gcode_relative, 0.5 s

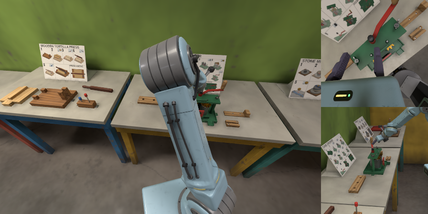R 546 -198 253, 47 -58 -67, -78 -62 -1, 62. Base. Camera 19 166 696, 69 -16 -71, -22 -97 0

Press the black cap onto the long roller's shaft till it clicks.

G91 G1 X-27.0 Y34.2 Z21.4 A-0.3 B0.1 C-0.1 S71.8
